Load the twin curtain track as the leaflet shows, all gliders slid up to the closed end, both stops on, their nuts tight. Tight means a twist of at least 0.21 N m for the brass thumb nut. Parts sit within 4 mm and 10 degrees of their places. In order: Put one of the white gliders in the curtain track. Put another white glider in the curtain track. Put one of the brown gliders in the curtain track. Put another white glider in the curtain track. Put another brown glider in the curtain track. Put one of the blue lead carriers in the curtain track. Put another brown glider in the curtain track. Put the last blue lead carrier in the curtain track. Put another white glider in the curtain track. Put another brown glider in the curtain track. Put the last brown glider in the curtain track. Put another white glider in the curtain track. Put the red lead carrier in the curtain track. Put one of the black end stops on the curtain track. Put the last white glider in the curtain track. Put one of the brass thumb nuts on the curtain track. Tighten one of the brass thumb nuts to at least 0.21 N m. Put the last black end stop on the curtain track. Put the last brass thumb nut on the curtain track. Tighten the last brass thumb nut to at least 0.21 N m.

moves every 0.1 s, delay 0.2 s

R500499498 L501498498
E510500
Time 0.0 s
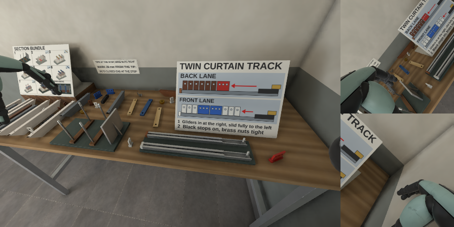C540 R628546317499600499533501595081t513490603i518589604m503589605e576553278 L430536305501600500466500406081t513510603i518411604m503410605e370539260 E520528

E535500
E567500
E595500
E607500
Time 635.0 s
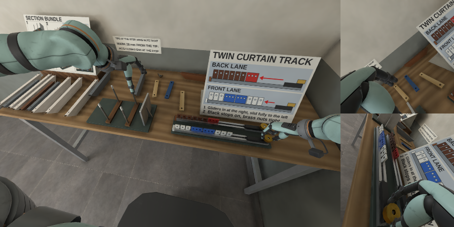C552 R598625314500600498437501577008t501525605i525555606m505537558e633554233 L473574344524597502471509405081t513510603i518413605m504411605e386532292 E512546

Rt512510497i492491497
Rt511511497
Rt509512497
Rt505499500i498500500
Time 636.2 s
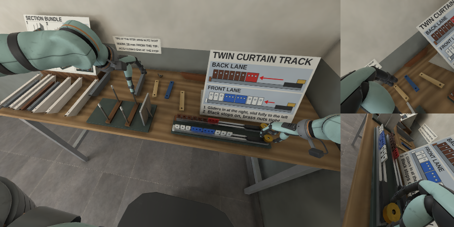C552 R598625314500600498437501577015t498520605i527559606m505537558e633554233 L473574344524597502471509405081t513510603i518413605m504411605e386532292 E512546

Rt508512500i494488498
Rt510508500i494491498
Ri494492498
Rt510507499i494492497
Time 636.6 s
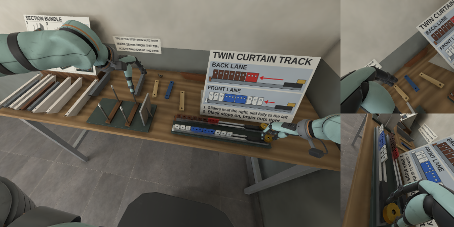C552 R598625314500600498437501577006t499527605i528553606m505537558e633554233 L473574344524597502471509405081t513510603i518413605m504411605e386532292 E512546

Rt511507499i493493497
Rt512507498i493493497
Rt513508498i492492497
Rt512509497i492491497
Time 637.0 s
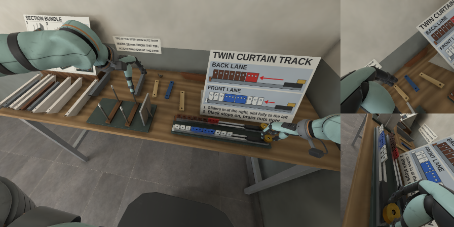C552 R598625314500600498437501577009t501524605i524555606m505537558e633554233 L473574344524597502471509405081t513510603i518413605m504411605e386532292 E512546

Rt512510497i493490497
Ri495489497
Rt505500500i496500500
Rt503498500i498502500
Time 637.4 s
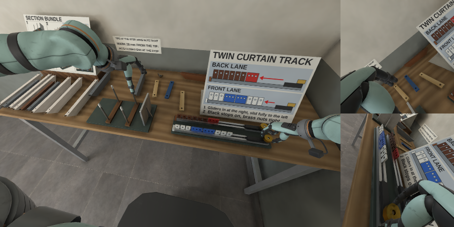C552 R598625314500600498436501577014t511521605i514559606m505537558e633554233 L473574344524597502471509405081t513510603i518413605m504411605e386532292 E512546

Rt502496500i499504500
Rt499496500i502503500
Rt491498500i508501500
Rt484503500i514496500
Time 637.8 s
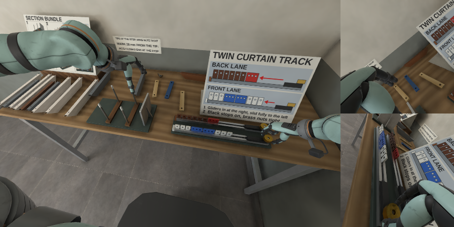C552 R598625314500600498437501577020t515518605i512563606m505537558e633554233 L473574344524597502471509405081t513510603i518413605m504411605e386532292 E512546

Rt483507499i516493499
Rt490509499i510492499
Rt499510500i502491499
Rt506512500i495489499
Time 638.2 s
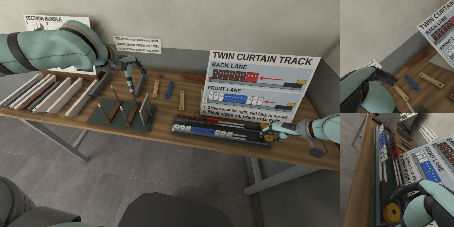C552 R598625314500600498437501577014t498521605i527558605m505537558e633554233 L473574344524597502471509405081t513510603i518413605m504411605e386532292 E512546

Rt509512500i493489498
Rt510507500i494492498
Ri494492497
Rt510507499i493493497
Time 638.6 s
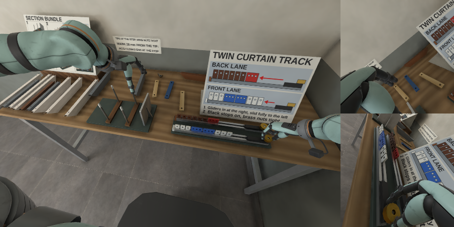C552 R598625314500600498437501577006t499527605i527553606m505537558e633554233 L473574344524597502471509405081t513510603i518413605m504411605e386532292 E512546

Rt511507498i493493497
Rt512508498i492492497
Rt513509497i493492497
Rt512510497i493490497
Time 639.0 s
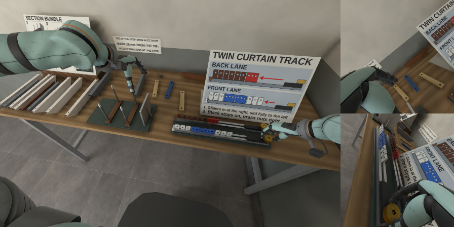C552 R598625314500600498437501577011t503523605i521557606m505537558e633554233 L473574344524597502471509405081t513510603i518413605m504411605e386532292 E512546

Rt511511497i495489497
hold
Rt504499500i498501500
Rt502496500i498504500
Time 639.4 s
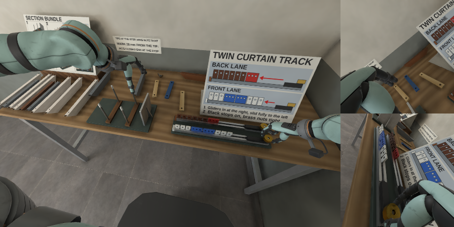C552 R598625314500600498437501577014t512521605i514559606m505537558e633554233 L473574344524597502471509405081t513510603i518413605m504411605e386532292 E512546

Rt500496500i499504500
Rt494497500i505502500
Rt487501500i512498500
Rt483506500i516494500
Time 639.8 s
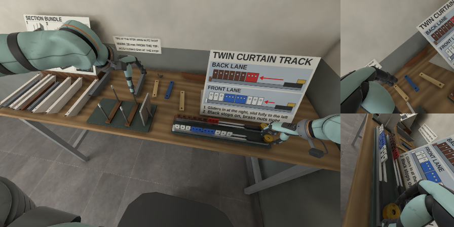C552 R598625314500600498437501577020t513517605i513563606m505537558e633554233 L473574344524597502471509405081t513510603i518413605m504411605e386532292 E512546

Rt487508499i513492499
Rt495509499i505491499
Rt504511499i497490498
Rt508512500i493489498
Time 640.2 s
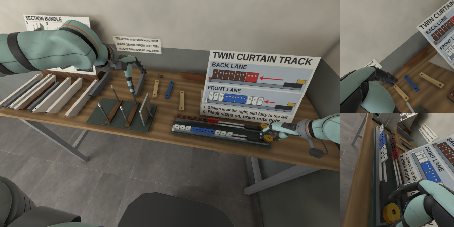C552 R598625314500600498437501577012t497523605i529557605m505537558e633554233 L473574344524597502471509405081t513510603i518413605m504411605e386532292 E512546

Rt510508500
Ri494492498
Rt510507499i494492497
Rt511507498i493493497
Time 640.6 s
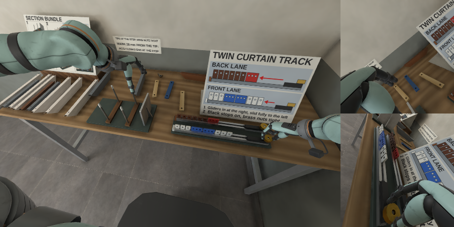C552 R598625314500600498437501577006t500526605i526554606m505537558e633554233 L473574344524597502471509405081t513510603i518413605m504411605e386532292 E512546

Rt512507498i493493497
Rt512508498i492492497
Rt512509497i492491497
Rt511511497i493490497
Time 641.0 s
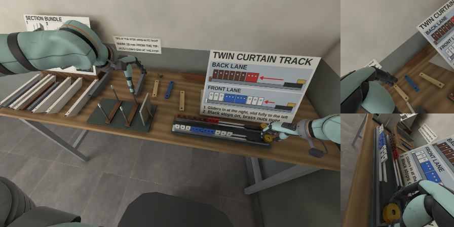C552 R598625314500600498437501577012t505523605i520557606m505537558e633554233 L473574344524597502471509405081t513510603i518413605m504411605e386532292 E512546

Rt510512497
Rt505500500i497500500
Rt503497500i499503500
Rt501496500i499504500
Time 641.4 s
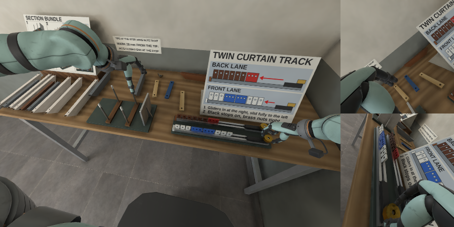C552 R598625314500600498437501577015t514521605i512560605m505537558e633554233 L473574344524597502471509405081t513510603i518413605m504411605e386532292 E512546

Rt497497500i503503500
Rt490499500i510500500
Rt484504500i515495500
Rt484507499i515492500
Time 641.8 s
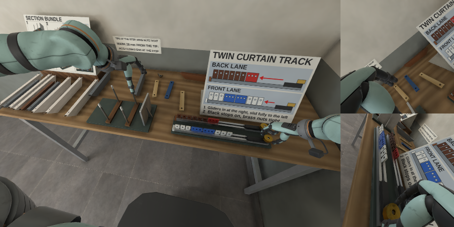C552 R598625314500600498437501577020t513517605i513563606m505537558e633554233 L473574344524597502471509405081t513510603i518413605m504411605e386532292 E512546

Rt491509499i508492499
R499499499t501510500i500491499
Rt507512500i494489498
Rt509511500i493489498
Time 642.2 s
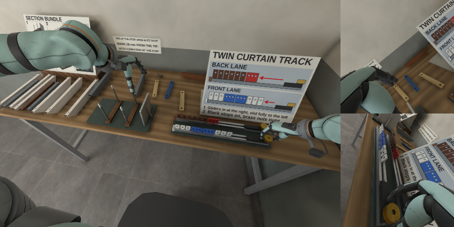C552 R598625314500600498437501577008t497525605i529554605m505537558e633554233 L473574344524597502471509405081t513510603i518413605m504411605e386532292 E512546

Rt510507500i494492498
hold
Rt511507499i494493497
Rt512507498i493493497
Rt513508498i492493497
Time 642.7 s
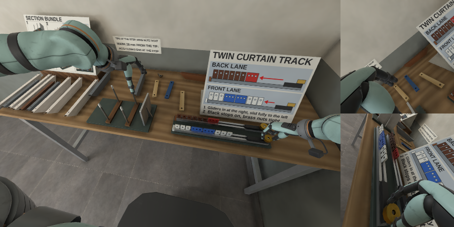C552 R598625314500600498437501577007t500525605i526554606m505537558e633554233 L473574344524597502471509405081t513510603i518413605m504411605e386532292 E512546

Rt513509497i492492497
Rt512510497i493490497
Rt511511497i495489497
hold
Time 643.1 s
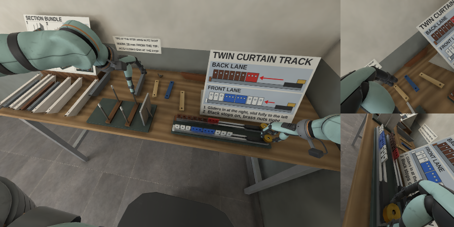C552 R598625314500600498437501577013t506522605i519558606m505537558e633554233 L473574344524597502471509405081t513510603i518413605m504411605e386532292 E512546

Rt504498500i498502500
Rt502496500i499504500
Rt499496500i500504500
Rt492498500i506502500
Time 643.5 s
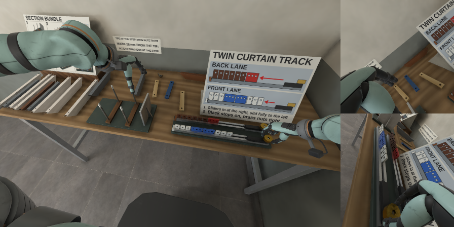C552 R598625314500600498437501577016t515520605i512560606m505537558e633554233 L473574344524597502471509405081t513510603i518413605m504411605e386532292 E512546

Rt485502500i513498500
Rt483506500i516493500
Rt488508499i511492499
Rt497510499i503491499
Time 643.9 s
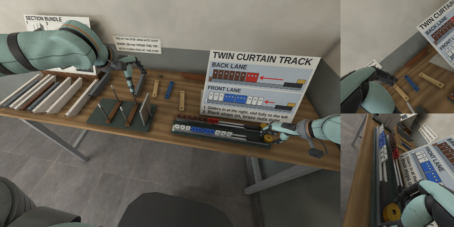C552 R598625314500600498437501577019t504518605i521562606m505537558e633554233 L473574344524597502471509405081t513510603i518413605m504411605e386532292 E512546

Rt505512500i496489498
Rt509512500i494489498
Rt510508500i494492498
Rt510507500
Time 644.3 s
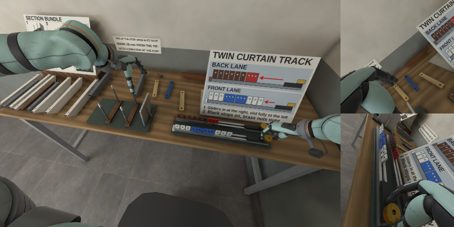C552 R598625314500600498437501577006t497526605i528553605m505537558e633554233 L473574344524597502471509405081t513510603i518413605m504411605e386532292 E512546

Rt511507499i494493497
Rt511507498i493493497
Rt512507498i492493497
Rt513508497i492492497
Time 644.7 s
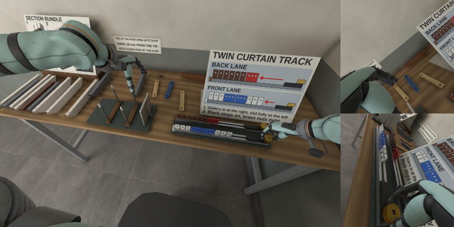C552 R598625314500600498437501577008t501525605i525555605m505537558e633554233 L473574344524597502471509405081t513510603i518413605m504411605e386532292 E512546

Rt513510497i493491497
Rt511511497i494490497
Rt509512497
Rt504500500i498500500
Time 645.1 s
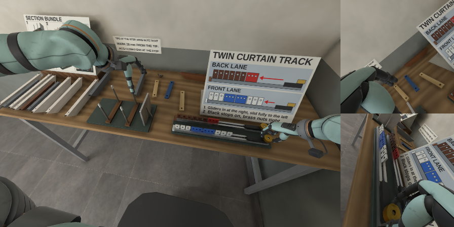C552 R598625314500600498436501577014t508521605i517558606m505537558e633554233 L473574344524597502471509405081t513510603i518413605m504411605e386532292 E512546

Rt502496500i499503500
Ri500504500
Rt495497500i504502500
Rt488500500i511499500
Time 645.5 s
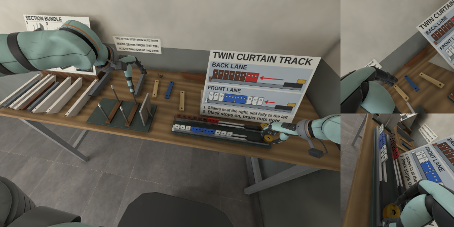C552 R598625314500600498437501577018t515519605i512561605m505537558e633554233 L473574344524597502471509405081t513510603i518413605m504411605e386532292 E512546

Rt483505500i515495500
Rt485508499i514493500
Rt494509499i507492499
Rt503511500i499490499
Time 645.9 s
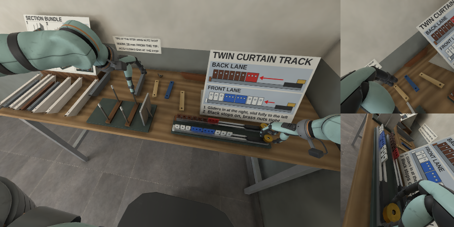C552 R598625314500600498437501577019t504518605i522561606m505537558e633554233 L473574344524597502471509405081t513510603i518413605m504411605e386532292 E512546

Rt508512500i494488498
Rt510508500i494491498
Ri494492498
Rt510507499i494493497
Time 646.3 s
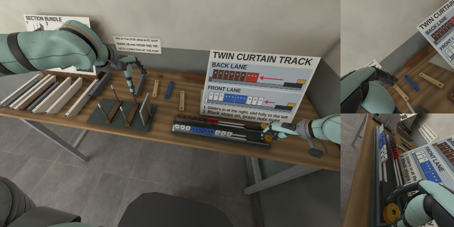C552 R598625314500600498437501577006t498526605i528552605m505537558e633554233 L473574344524597502471509405081t513510603i518413605m504411605e386532292 E512546

Rt511507499i493493497
Rt511508498i492493497
Rt512509497i492493497
Rt512510497i492492497
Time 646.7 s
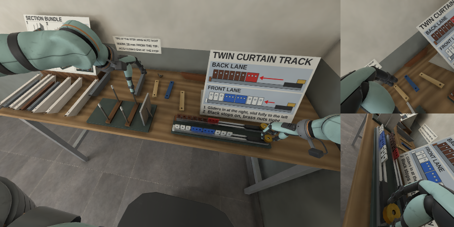C552 R598625314500600498437501577009t501524605i525554605m505537558e633554233 L473574344524597502471509405081t513510603i518413605m504411605e386532292 E512546

Rt511511497i493490497
Rt509512497
Rt504501499i497500500
Rt501498499i498502500
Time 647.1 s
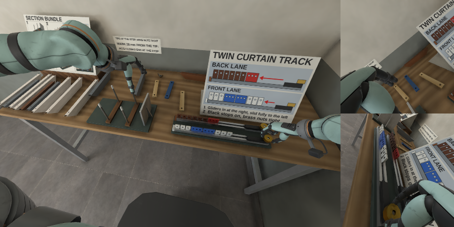C552 R598625314500600498436501577015t511521605i515559605m505537558e633554233 L473574344524597502471509405081t513510603i518413605m504411605e386532292 E512546

Rt500496500i499504500
Rt497497500i501503500
R500499499t491499500i508501500
Rt484503500i514497500
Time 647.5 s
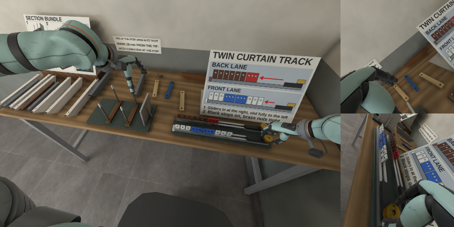C552 R598625314500600498437501577019t515518605i512562606m505537558e633554233 L473574344524597502471509405081t513510603i518413605m504411605e386532292 E512546

Rt483507500i516493500
Rt489508500i510492500
Rt499510500i502491499
Rt507512500i495489498
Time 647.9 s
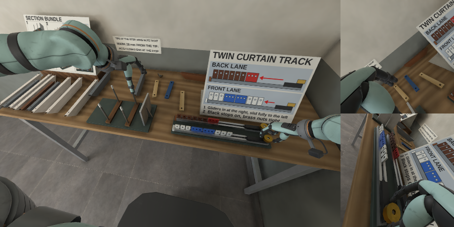C552 R598625314500600498437501577015t498521605i527559606m505537558e633554233 L473574344524597502471509405081t513510603i518413605m504411605e386532292 E512546

Rt509512499i493488497
Rt510508500i494492498
Rt510507500i494493498
Rt511507499i494493497
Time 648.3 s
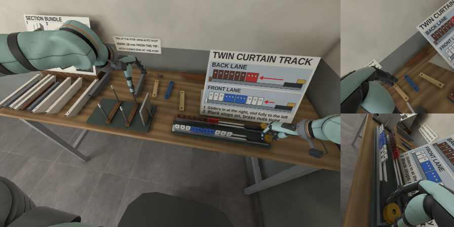C552 R598625314500600498437501577005t498527605i527552605m505537558e633554233 L472574344524597502471509405081t513510603i518413605m504411605e386532292 E512546

Rt511508498i493493497
Rt512508498i492493497
Rt512509497i492492497
Rt511510497i493491497
